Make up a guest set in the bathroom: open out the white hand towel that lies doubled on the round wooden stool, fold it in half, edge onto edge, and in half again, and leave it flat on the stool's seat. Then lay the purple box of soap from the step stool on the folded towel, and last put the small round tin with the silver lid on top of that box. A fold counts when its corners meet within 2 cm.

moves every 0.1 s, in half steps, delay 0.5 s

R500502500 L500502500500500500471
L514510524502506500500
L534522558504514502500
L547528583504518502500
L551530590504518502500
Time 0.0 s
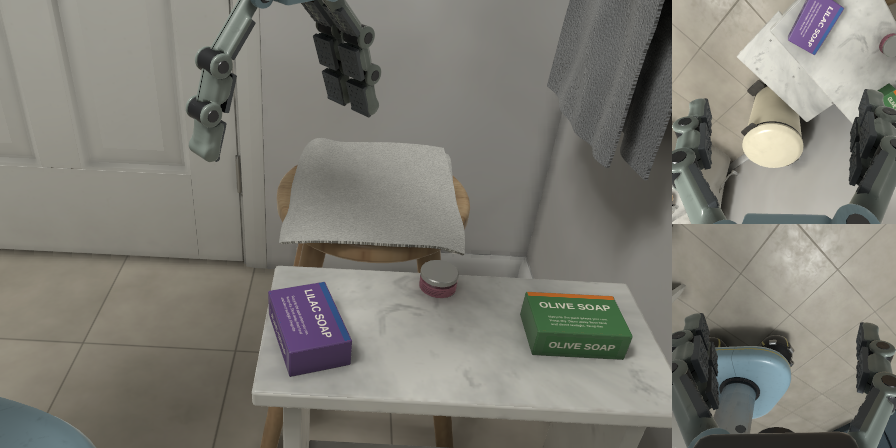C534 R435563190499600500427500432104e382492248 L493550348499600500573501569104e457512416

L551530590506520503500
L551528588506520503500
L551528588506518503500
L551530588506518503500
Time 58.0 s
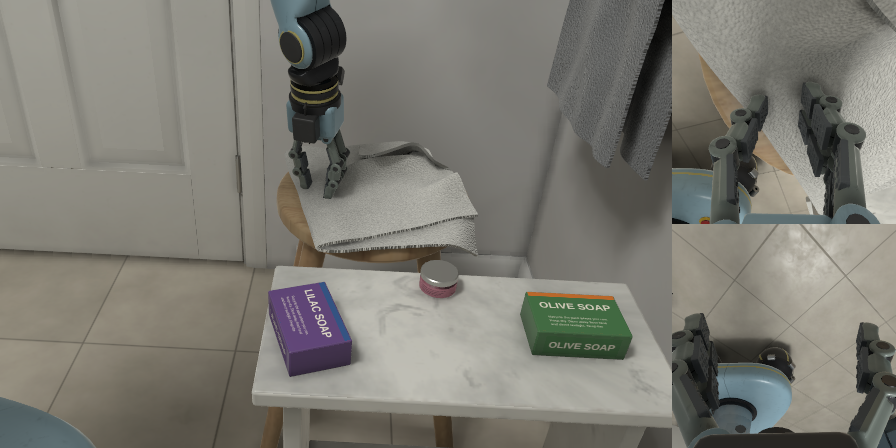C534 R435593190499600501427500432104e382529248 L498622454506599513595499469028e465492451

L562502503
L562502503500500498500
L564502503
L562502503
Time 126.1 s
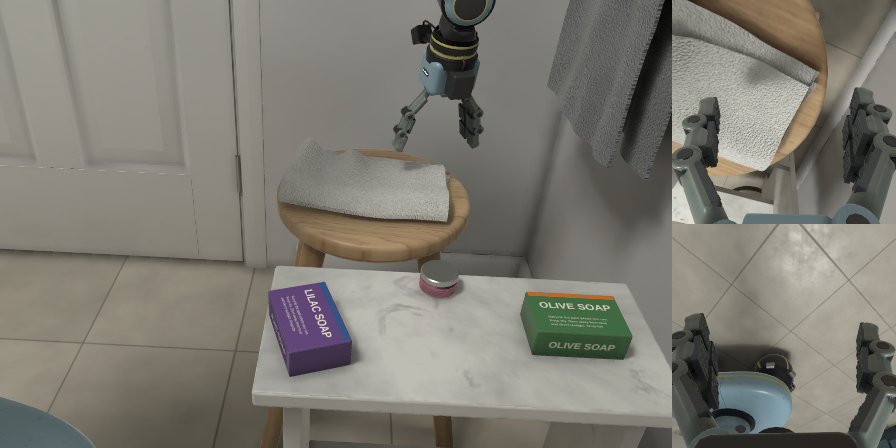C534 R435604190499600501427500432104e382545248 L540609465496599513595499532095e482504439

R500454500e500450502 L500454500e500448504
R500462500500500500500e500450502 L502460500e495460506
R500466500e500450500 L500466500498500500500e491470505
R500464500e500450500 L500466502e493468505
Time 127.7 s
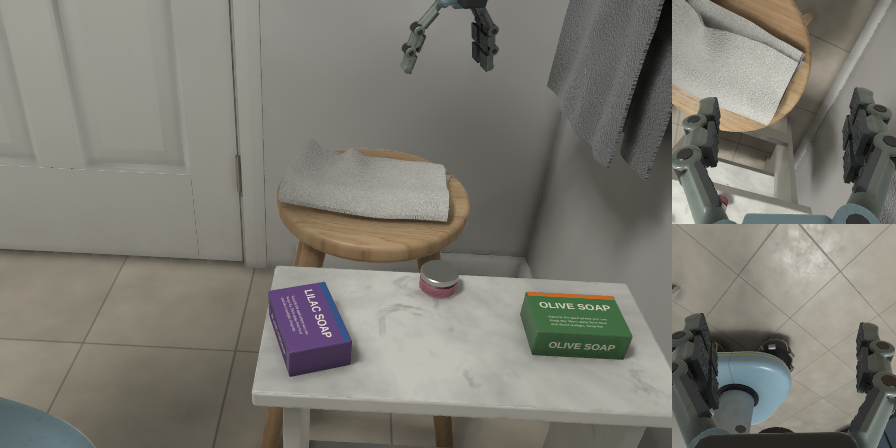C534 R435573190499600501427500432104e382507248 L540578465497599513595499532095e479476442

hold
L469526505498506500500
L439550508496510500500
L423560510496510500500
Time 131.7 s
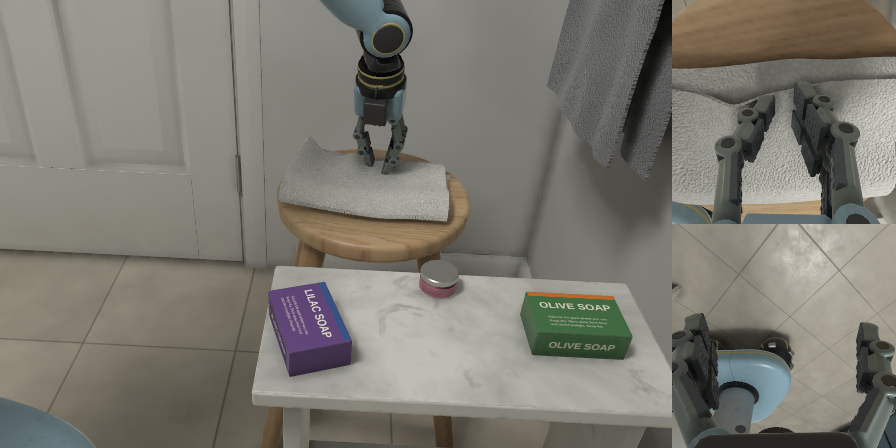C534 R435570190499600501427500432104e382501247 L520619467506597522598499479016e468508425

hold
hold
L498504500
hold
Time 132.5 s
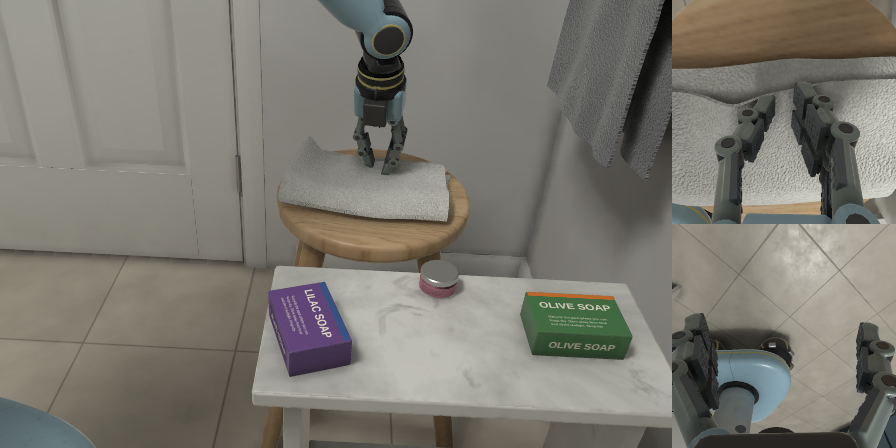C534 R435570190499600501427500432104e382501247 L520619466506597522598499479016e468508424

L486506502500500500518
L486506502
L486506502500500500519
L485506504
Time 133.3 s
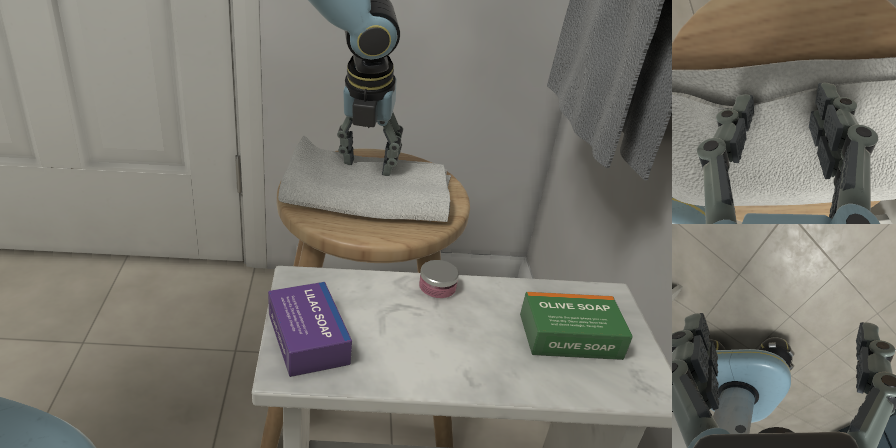C534 R435570190499600501427500432104e382501247 L516620467506597522598499479053e463507430

L484508502498500502519
L485506504
L487506505500500500500
hold
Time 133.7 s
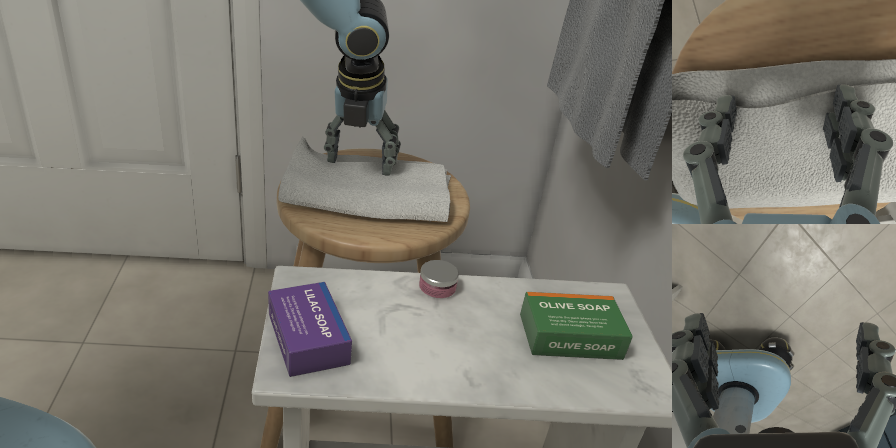C534 R435570190499600501427500432104e382501247 L513620468506597523598499479077e460506433

hold
hold
L500482500500498500493
L498462500498496500500
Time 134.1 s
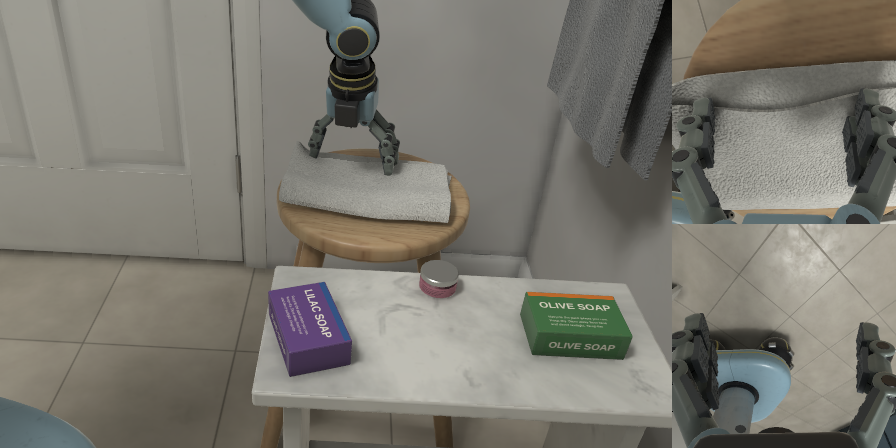C534 R435570190499600501427500432104e382501247 L510621469506597522598499479100e458506434

L494454495494488503493
L491456491487478505500
L491454489485474504500
L491456491486474502500
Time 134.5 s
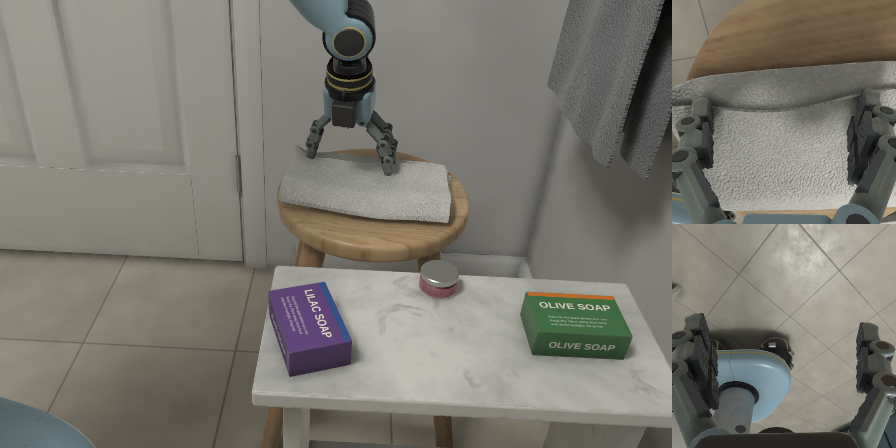C534 R435570190499600501427500432104e382501247 L509621469506597522598499479101e458506435

L495474493490482503500
L498492498
hold
L500502500
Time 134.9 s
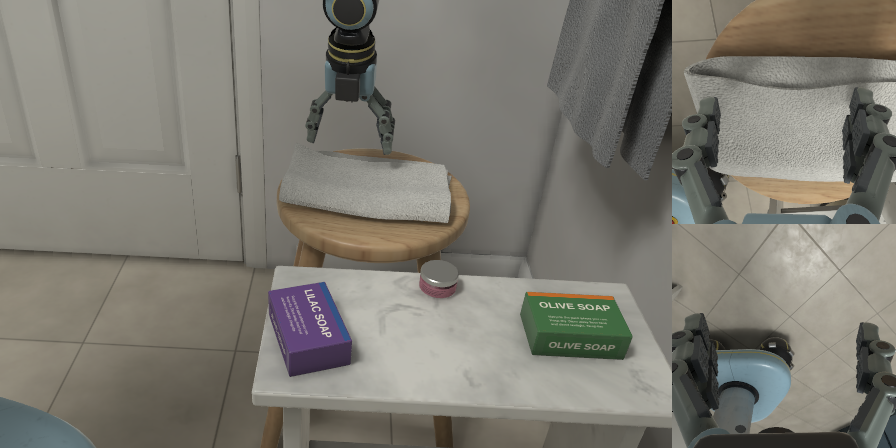C534 R435570190499600501427500432104e382501247 L508610468502598517600499490094e457495445

L499500492
L499496456498496500500
L501488418494492499500
L501484400492492499500
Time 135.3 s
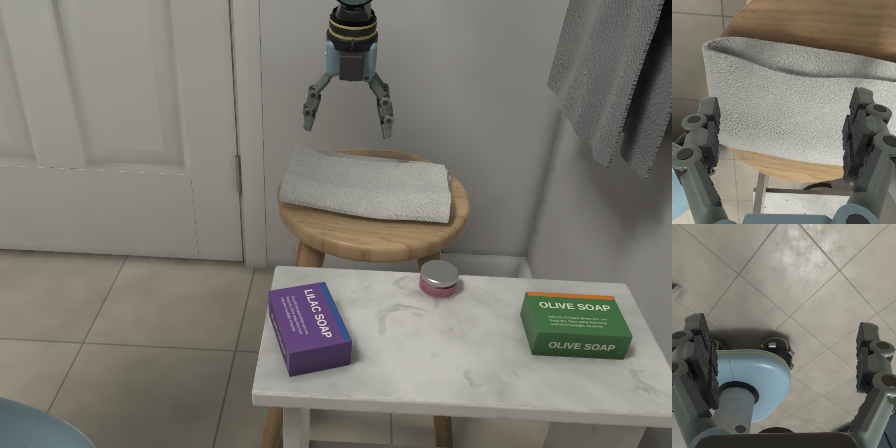C534 R435570190499600501427500432104e382501247 L507605467500599512600500501094e459487449

L499486395492492499500
L499486395492490501500
L499486395492490501500
L499486395492490499500
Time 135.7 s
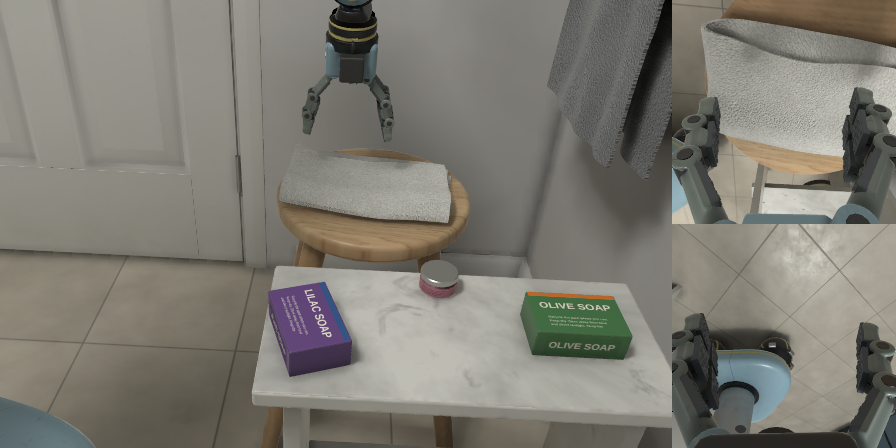C534 R435570190499600501427500432104e382501247 L507604460500599511600500503094e459485450

L497486395492492499500
L493488397494492501500
L487490398496490502500
L479490399496490500500
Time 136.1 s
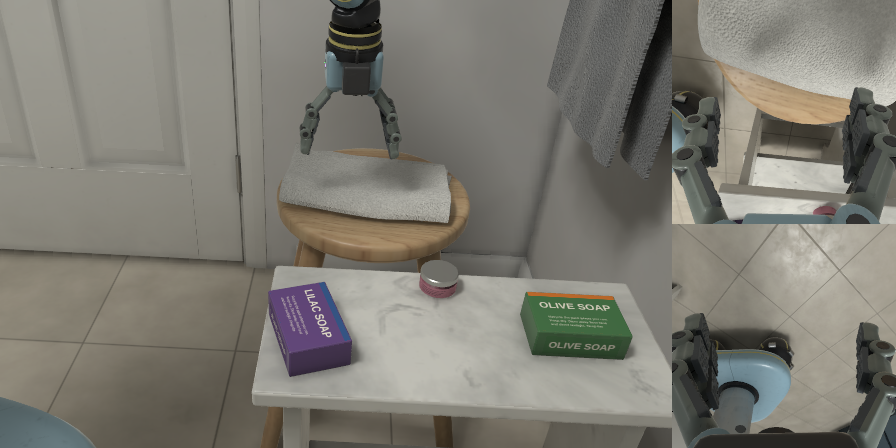C534 R435570190499600501427500432104e382501247 L507601438500600506600500510094e463480450

L474490401498492500500
L472492401498492500500
L474494401498492500500
L472492401500492500500
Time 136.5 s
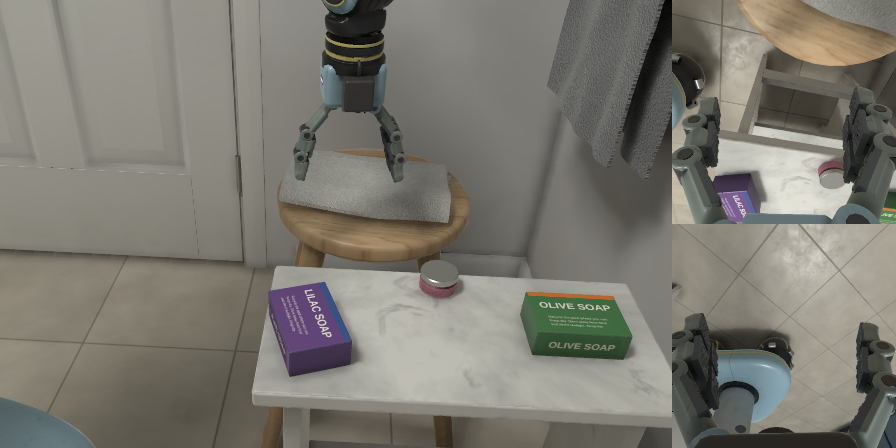C534 R435570190499600501427500432104e382501247 L507597416500600501599500516094e465481449

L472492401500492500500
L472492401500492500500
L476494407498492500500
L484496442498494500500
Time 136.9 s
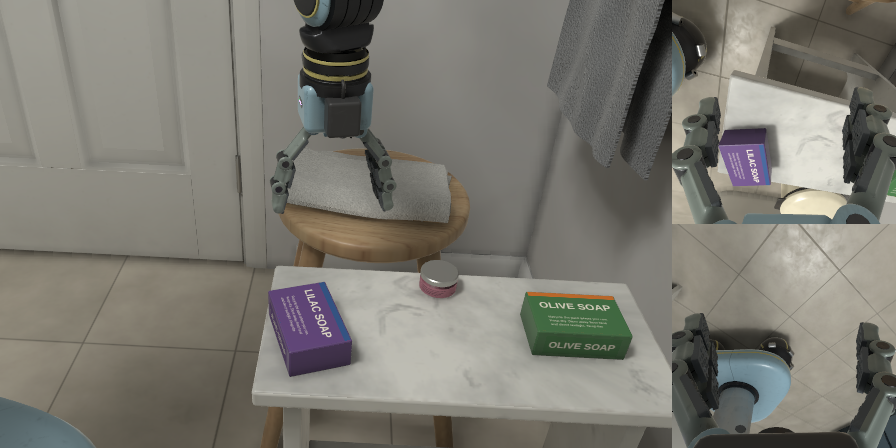C534 R435570190499600501427500432104e382501247 L501595394500600500597500523094e460492445

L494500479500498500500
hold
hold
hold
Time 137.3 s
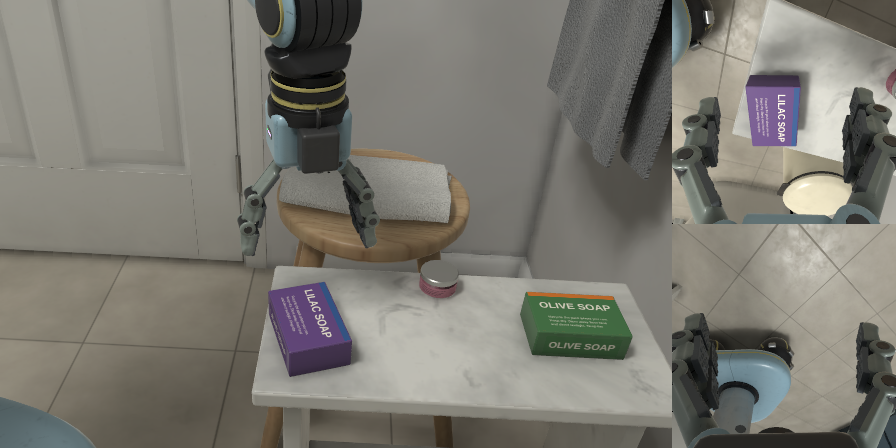C534 R435570190499600501427500432104e382501247 L495593373500600500596500529094e451509435

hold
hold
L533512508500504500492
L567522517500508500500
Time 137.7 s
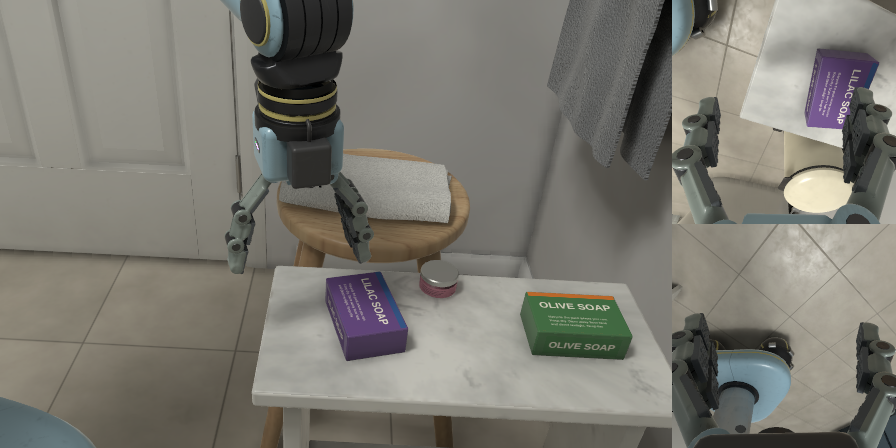C534 R435570190499600501427500432104e382501247 L494593368500600500595500530094e448516429

L582526521498510500500
L576522518498508498500
L547512511500504498500
L518504504
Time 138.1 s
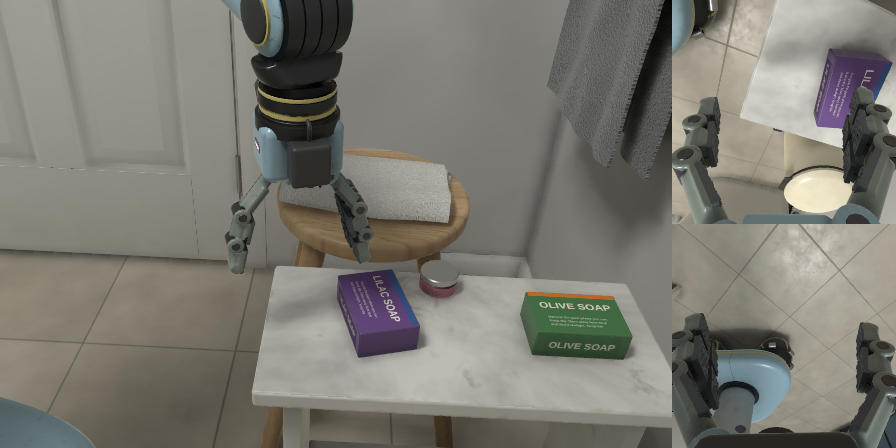C534 R435570190499600501427500432104e382501247 L495593368500600500595500530094e448516429

hold
hold
hold
hold
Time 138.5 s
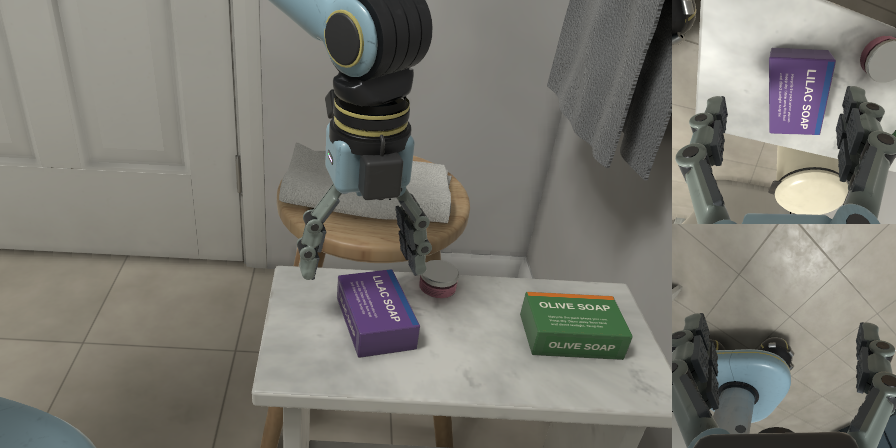C534 R435570190499600501427500432104e382501247 L511598372500600499597501524086e456515425

L505522490500502500495
L508540481
L508544481
L505540490
L500538496
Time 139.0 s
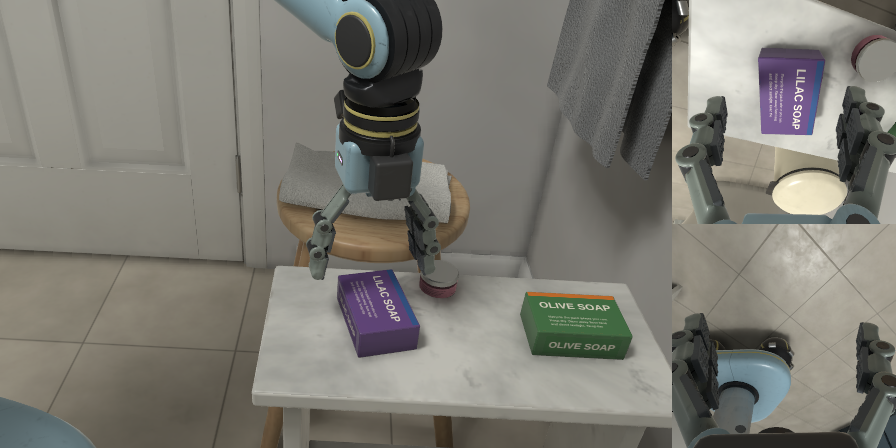C534 R435570190499600501427500432104e382501247 L511598372500600500597500524086e457515424

L500534498500500498500
L500520500
hold
hold
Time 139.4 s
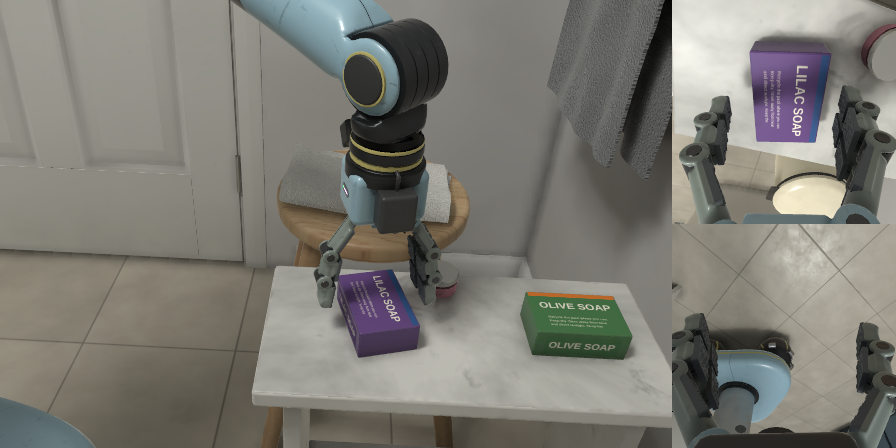C534 R435570190499600501427500432104e382501247 L513605369499600500597501523081e456520417

L500502500500500500472
hold
hold
hold
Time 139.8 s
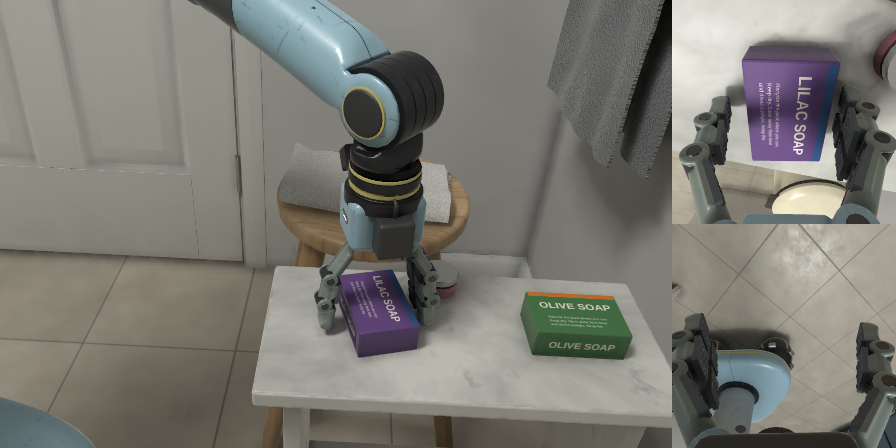C534 R435570190499600501427500432104e382501247 L513610369500600500597500523081e455522413

hold
hold
hold
L500502502500500500494
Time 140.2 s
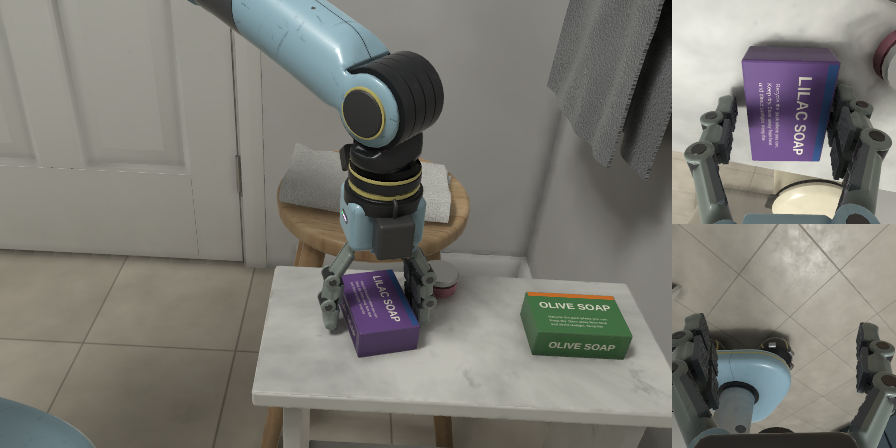C534 R435570190499600501427500432104e382501247 L513610369500600500597500523067e455522413

hold
hold
L500498500
L500480500
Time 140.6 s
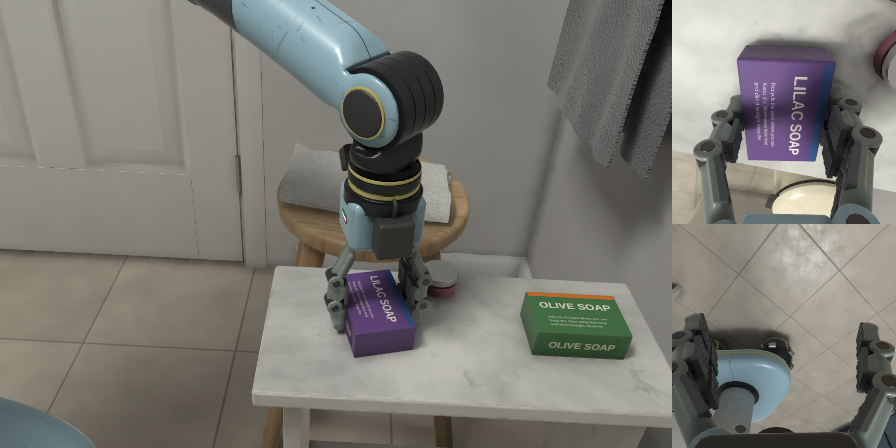C534 R435570190499600501427500432104e382501247 L513610369500600500597500523058e455522413

L500460500
L498450500
L498452500
L498472498
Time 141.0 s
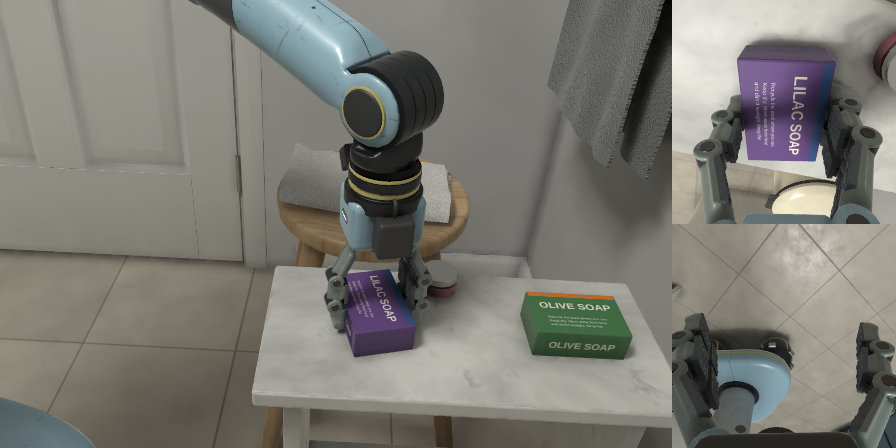C534 R435570190499600501427500432104e382501247 L513610369500600500597500523058e455522413

L500492500
hold
hold
L502500536500486500500
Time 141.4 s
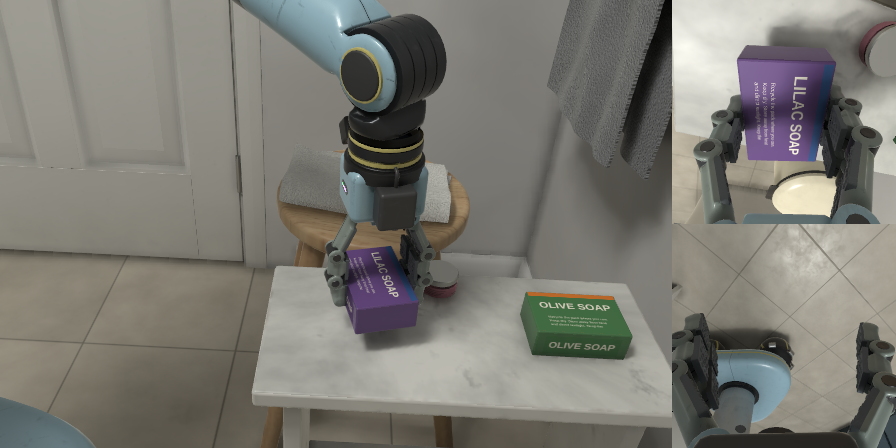C534 R435570190499600501427500432104e382501247 L513602369501600500597500523058e456520418

L504498575500470500500
L504498591498464500500
L502498591500464500500
L503498589500464500500
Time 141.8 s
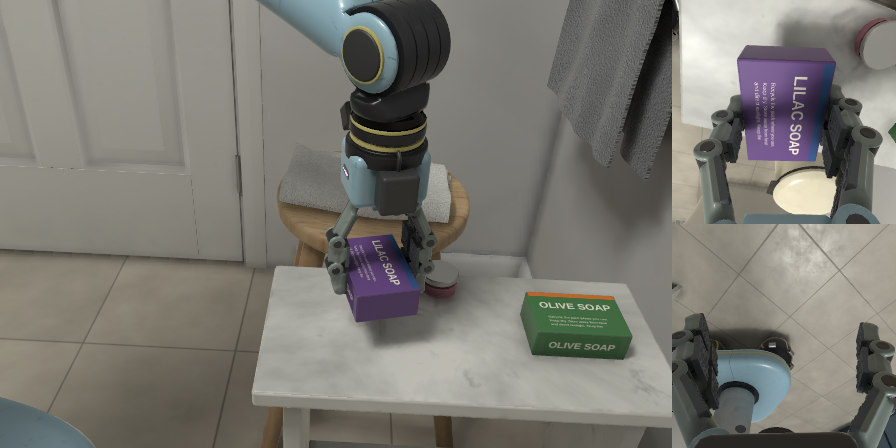C534 R435570190499600501427500432104e382501247 L513599369500600500597500523058e457518420

L505498589500464500500
L505500589500464500500
L505502589500464502500
L503504589500464502500
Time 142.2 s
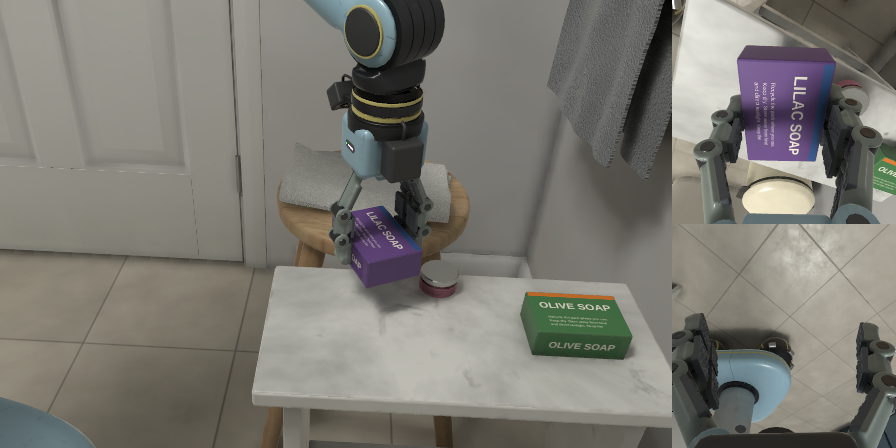C534 R435570190499600501427500432104e382501247 L514599384500600500590500543058e459510430

L504508591502464500500
L504514591502464500500
L505518589500464500500
L505520589500464498500
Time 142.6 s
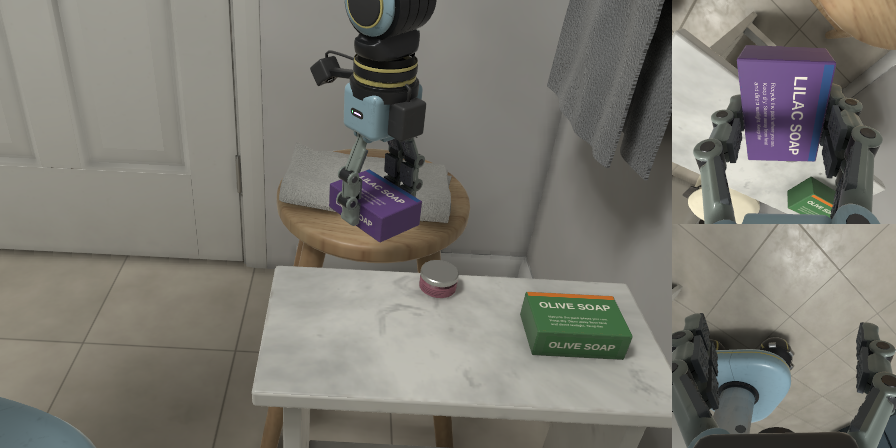C534 R435570190499600501427500432104e382501247 L514598403500600500575500566058e462496441

L504520591502464498500
L505520589502464500500
L505520587500466500500
L506524579500470500500
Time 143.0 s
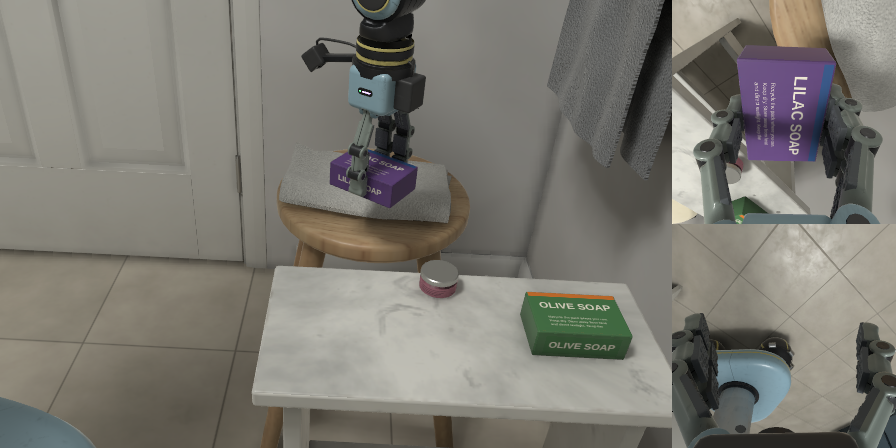C534 R435570190499600501427500432104e382501247 L515600422500600500555500584058e465487446

L505530567502474498500
L504540543502482498500
L502544520
L501530506502498500500
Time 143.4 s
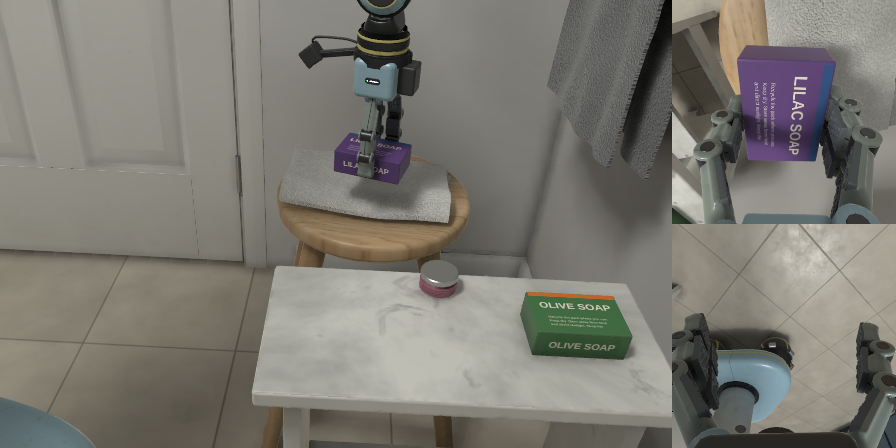C534 R435570190499600501427500432104e382501247 L516604442500600500530500595058e463488446

L500512500
hold
hold
hold
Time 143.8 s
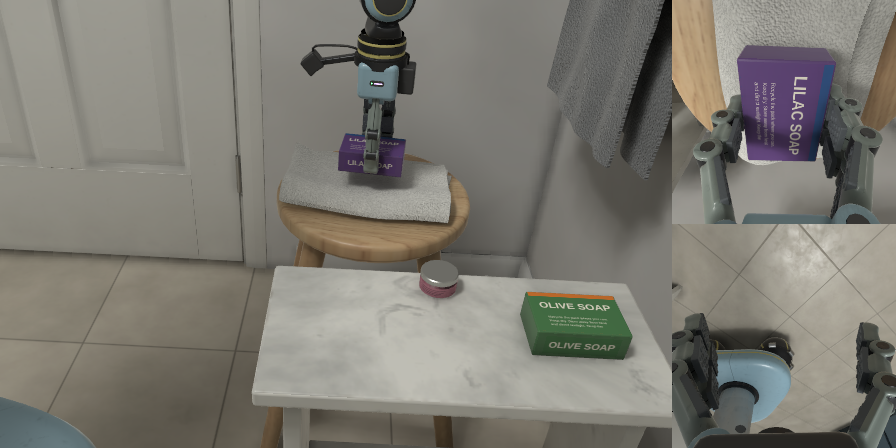C534 R435570190499600501427500432104e382501247 L517611454500600499514501599058e462496441

L502506500
L502512502
L500514500
L500514500
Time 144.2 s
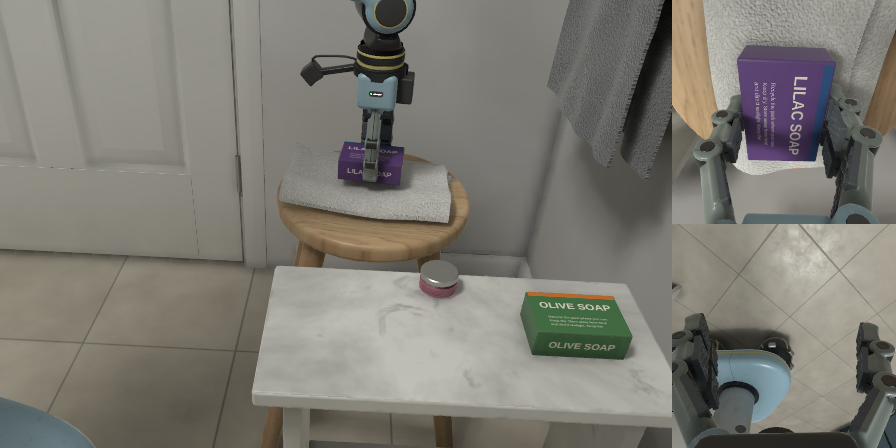C534 R435570190499600501427500432104e382501247 L517613454500600500514500599058e462501437

L500512502
L502512500
L502514500
L500514500
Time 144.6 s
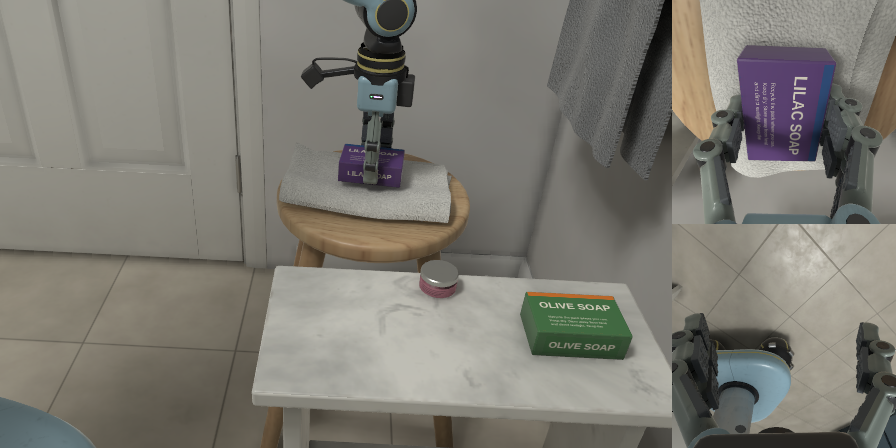C534 R435570190499600501427500432104e382501247 L517615454500600500514500599058e463502435

L502514502
L500502500
hold
hold
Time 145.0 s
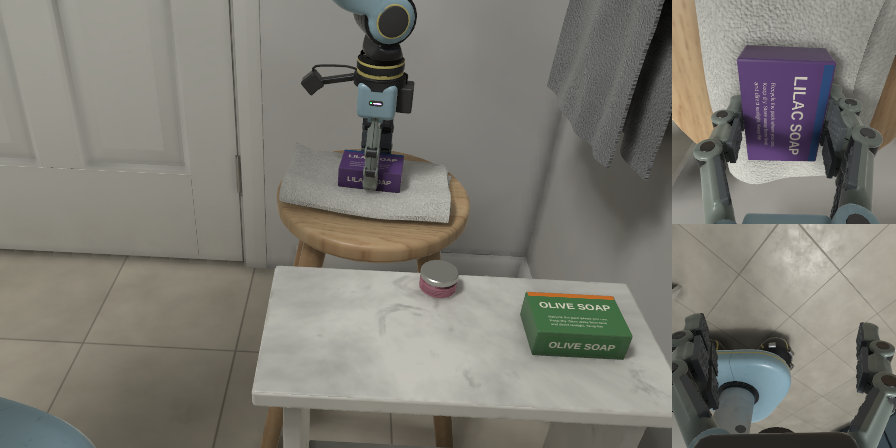C534 R435570190499600501427500432104e382501247 L517617454500600500514500599058e464504432

hold
hold
hold
hold
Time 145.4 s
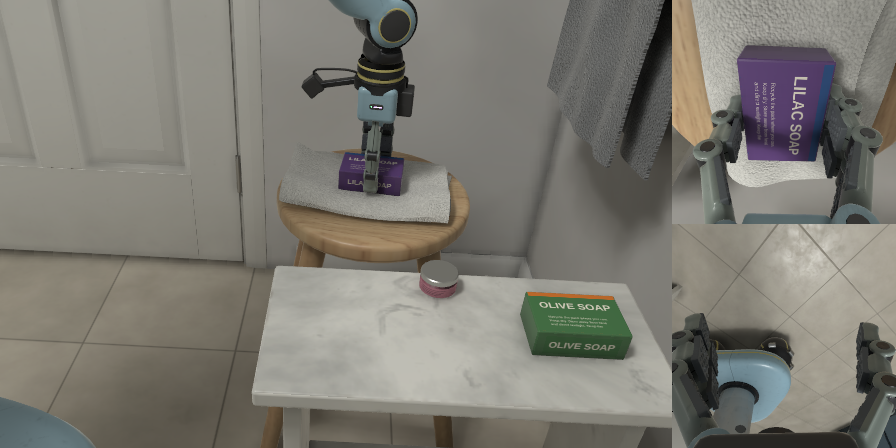C534 R435571190499600501427500432104e382501247 L517618454500600500514500599058e465506430

hold
L500504500500500500520
hold
hold
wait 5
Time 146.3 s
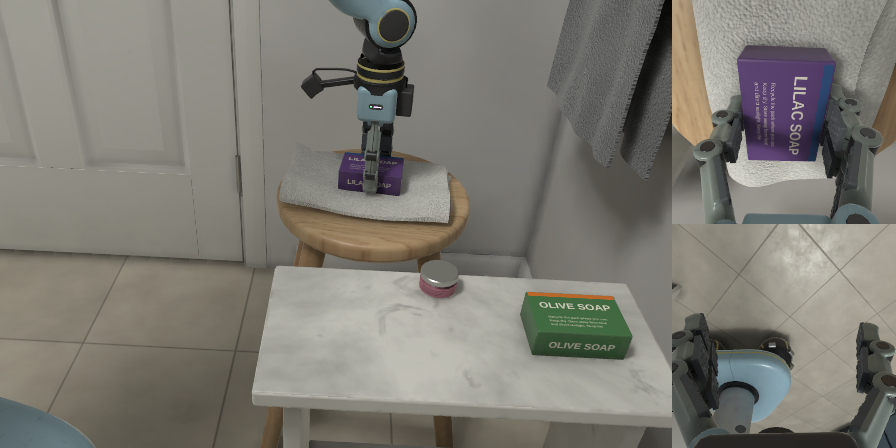C534 R435570190499600501427500432104e382501247 L517618454500600500514500599058e465505430

L502496502
L502468502
L500440500500500500492
L499430486
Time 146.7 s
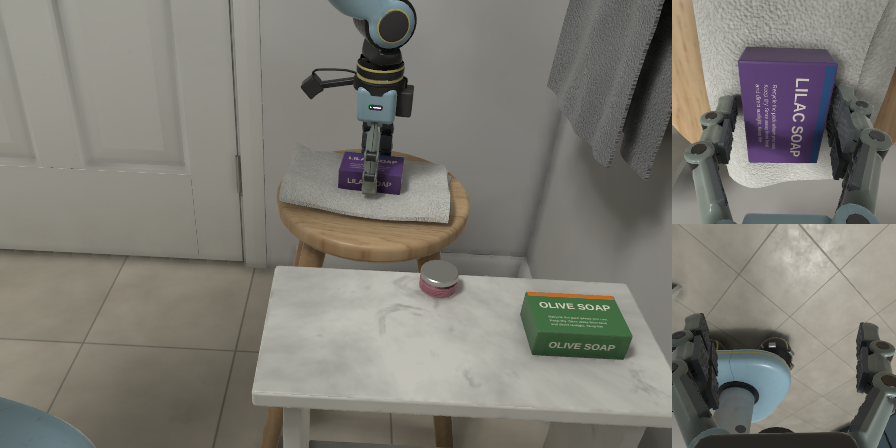C534 R435570190499600501427500432104e382501247 L517618454500600500514500599078e465506430

L502438466
L505452436
L509466412
L513472401
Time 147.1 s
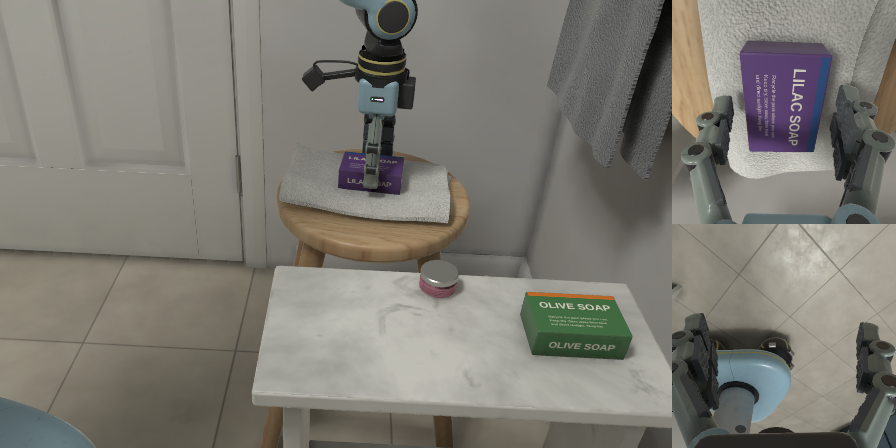C534 R435570190499600501427500432104e382501247 L517613454500600501514499599078e463503435

L515474397
L513476395
L513480395
L511486397
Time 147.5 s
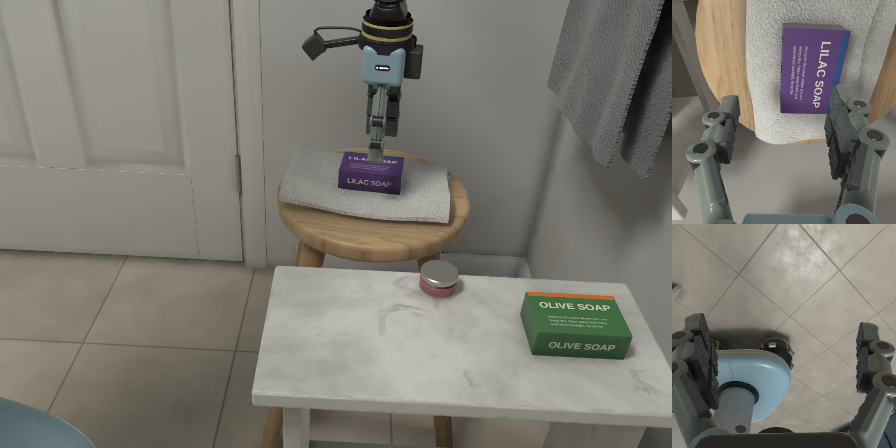C534 R435570190499600501427500432104e382501247 L518601445501600501514499599070e464486447

L509492394
L507494394498500500500
L507494392
L509494394
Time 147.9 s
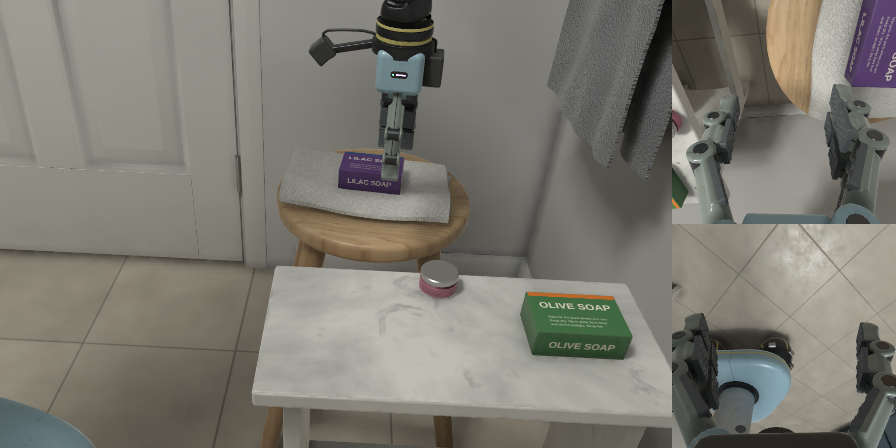C534 R435570190499600501427500432104e382501247 L521595422500600501514499599070e468482446

L509494400
L505498438500498498500
hold
L500502500
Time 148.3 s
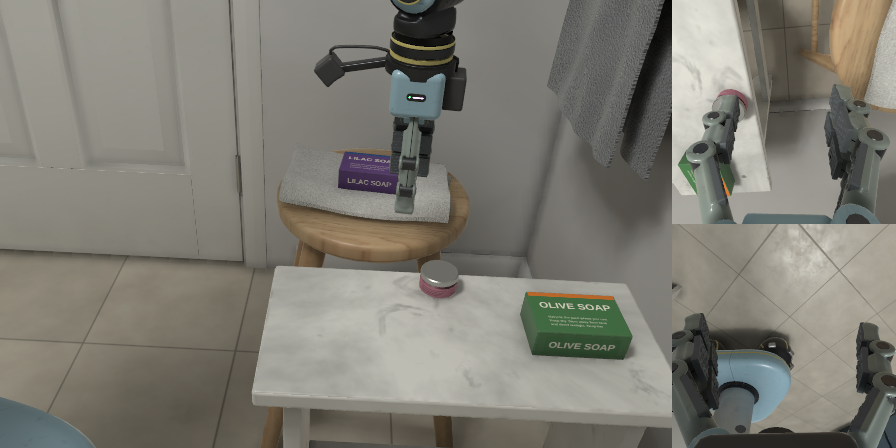C534 R435570190499600501427500432104e382501247 L523593400500600500514500599070e468493440

L500502500
L502506500498500500497
L512526501
L524548503
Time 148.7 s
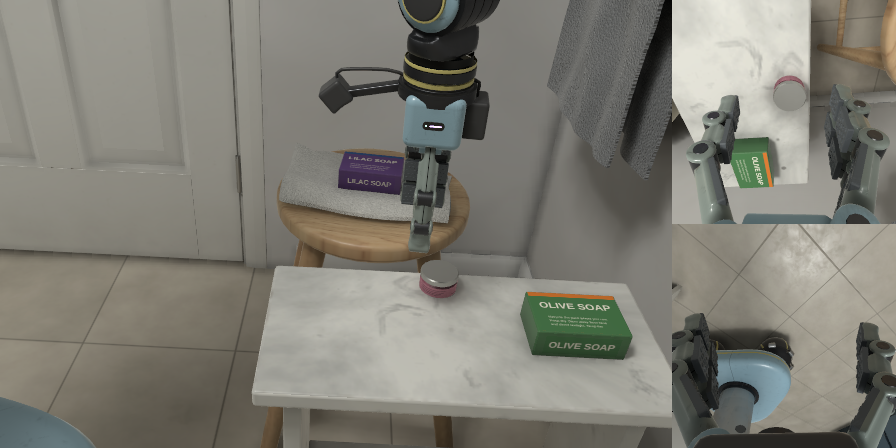C534 R435571190499600501427500432104e382501247 L524591383500600501513499599070e466505429

L526558503500500502500
L522554502
L512546501
L504540500
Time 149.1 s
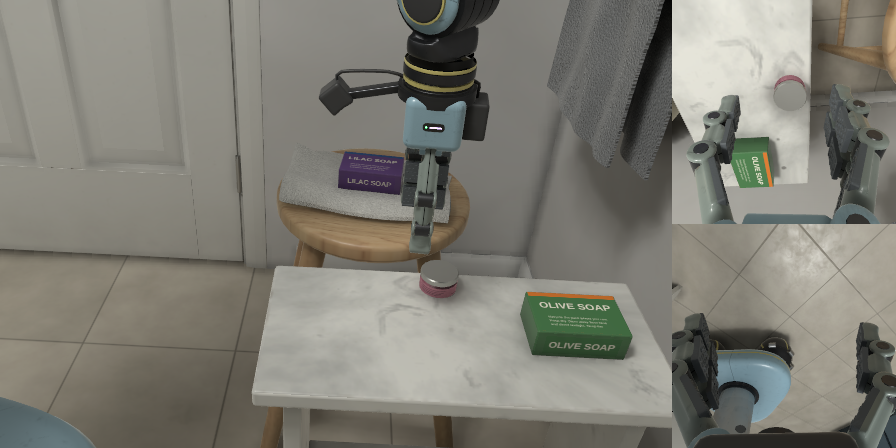C534 R435570190499600501427500432104e382501247 L525592383501600500513500599067e466506429

L500538500
L502536502
L500524500
hold
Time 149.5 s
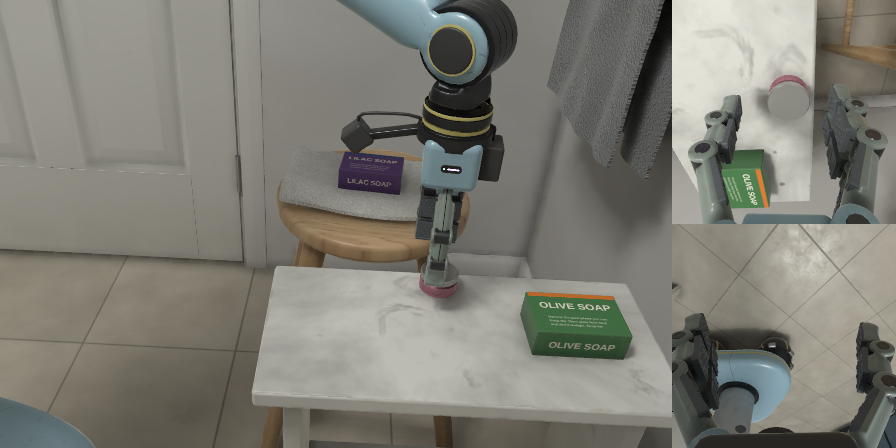C534 R435570190499600501427500432104e382501247 L530603383499600499513501599067e466513419

hold
L500500502500500500467
hold
L500502500
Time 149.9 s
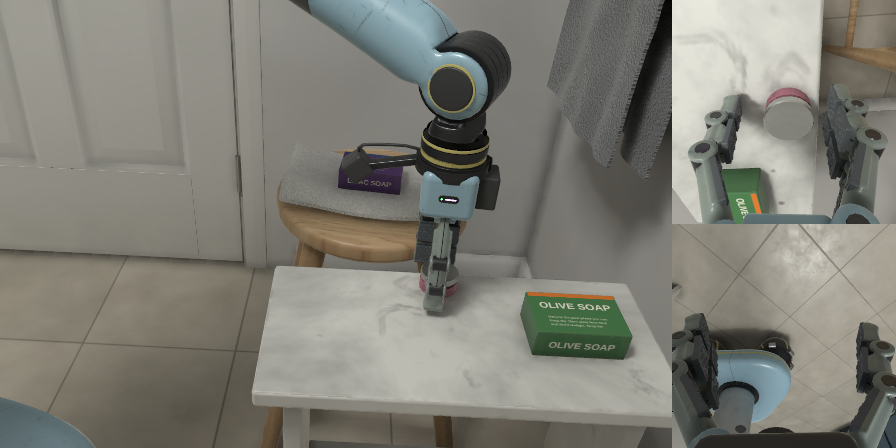C534 R435570190499600501427500432104e382501247 L530611383499600499513501599067e466516413

hold
hold
hold
hold
